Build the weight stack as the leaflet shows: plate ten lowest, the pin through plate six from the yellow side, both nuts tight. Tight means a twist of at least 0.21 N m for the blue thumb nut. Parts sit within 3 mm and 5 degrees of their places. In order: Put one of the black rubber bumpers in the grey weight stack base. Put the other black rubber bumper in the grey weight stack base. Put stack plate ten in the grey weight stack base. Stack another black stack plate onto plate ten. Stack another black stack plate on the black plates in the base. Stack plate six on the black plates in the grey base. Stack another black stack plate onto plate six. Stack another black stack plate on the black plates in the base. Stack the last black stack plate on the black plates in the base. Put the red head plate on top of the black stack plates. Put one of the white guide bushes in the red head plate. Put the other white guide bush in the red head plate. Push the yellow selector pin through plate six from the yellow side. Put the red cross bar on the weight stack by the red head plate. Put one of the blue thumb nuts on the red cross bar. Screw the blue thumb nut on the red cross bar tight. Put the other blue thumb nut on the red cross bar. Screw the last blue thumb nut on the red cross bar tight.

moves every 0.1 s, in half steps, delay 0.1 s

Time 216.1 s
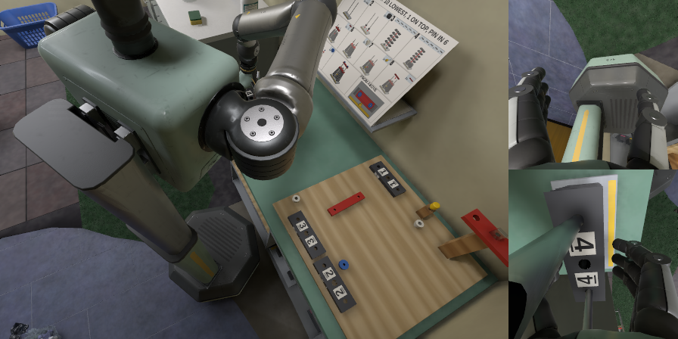C560 R498683443501600501410501456080t500442645i523540647m500540647r477542647e533573394 L366808374500598480573514567126t500576645i523426647m500426647r477426647e379664390

Rt500502500m500506500
Rt500503500
Rt500503500
R500500504t500503500
R498492504t500503500
R498474504t500503500
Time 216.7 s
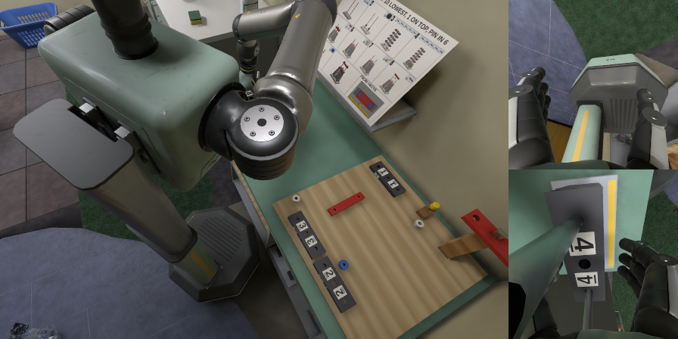C560 R498683443501600501410501456083t500445645i523545647m500545647r477545647e533572394 L366808374500598480573514567126t500576645i523426647m500426647r477426647e379664390

R498454504t500504500
R500426504t500504500
R499406503t500504500
R500390504t500503500e522420470
R499388503t500503500e515418467
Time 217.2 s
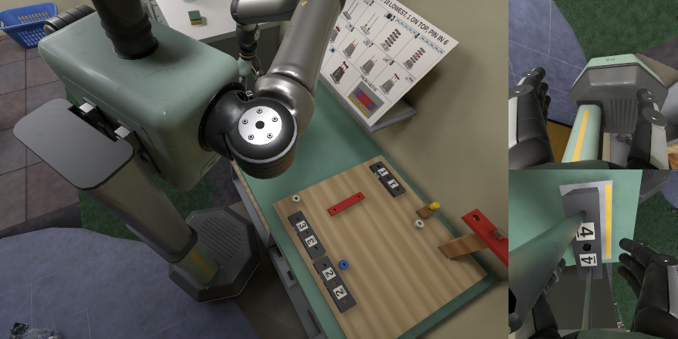C560 R498663443501600501410501456078t500450645i523545647m500546647r477545647e535558390 L365808374500598480573514567126t500576645i523426647m500426647r477426647e380664390

R498392504e513424467
R499400505e511434468
R500426507e511450472
R499454505e512464477
R500480504
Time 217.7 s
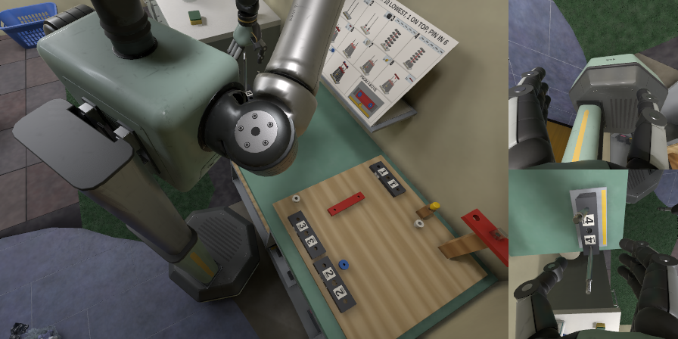C560 R497638443501600501410501457076t500452645i523545647m500546647r477545647e534544385 L366808374500598480573514567126t500576645i523426647m500426647r477426647e380664389

hold
hold
hold
hold
L498508501 B500505495
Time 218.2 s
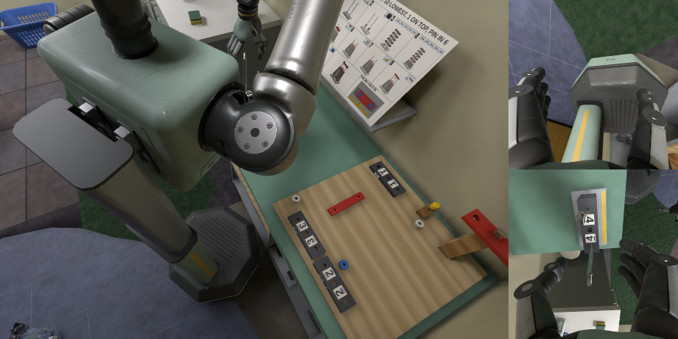C560 R497636443501600501410501457076t500452645i523545647m500546647r477545647e533544385 L366808374500598480573514567126t500576645i523426647m500426647r477426647e380664390

B499515485
B498526475
B497536466
L495514508 B497544457
L499514505 B497551450
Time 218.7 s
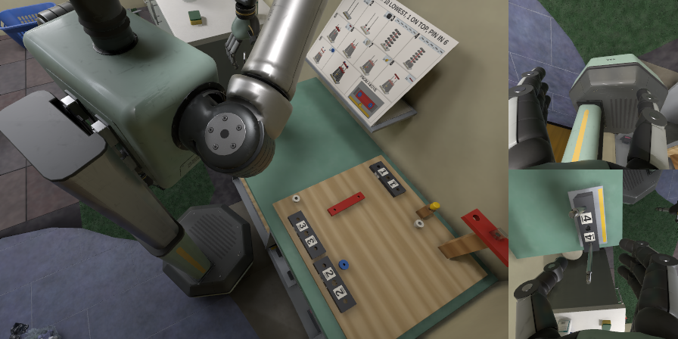C560 R495635445501600501406501466076t500452645i523545647m500546647r477545647e525544384 L357808390498598480580514559126t500576645i523426647m500426647r477426647e373664405

B498556445
B498560441
B498565438
L496510505 B496565439
B497560442
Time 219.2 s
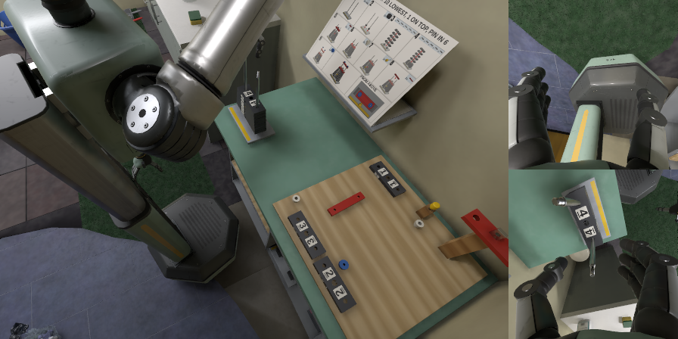C560 R493636450501600501401501487076t500452645i523545647m500546647r477545647e509544384 L346808427493598481591514540126t500576645i523426647m500426647r477426647e365664437

B498554447
B499549451
B500541459
L497504499 B500533469
L504498495 B500523478
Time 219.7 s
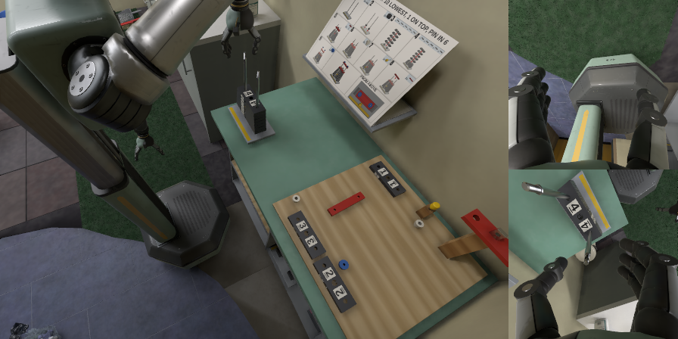C560 R490636456502600500400502504076t500452645i523545647m500546647r477545647e498544383 L342809456491598481596514524126t500576645i523426647m500426647r477426647e363663464

B500512487
hold
hold
hold
hold
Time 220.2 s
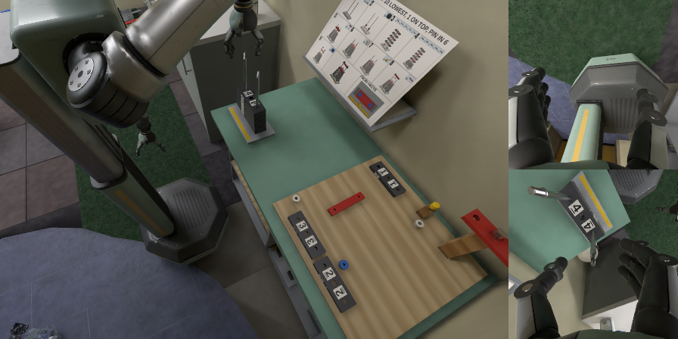C560 R493636454501600500400501506076t500452645i523545647m500546647r477545647e496543383 L344808459490598482597514522126t500576645i523426647m500426647r477426647e363663468

hold
hold
hold
hold
hold
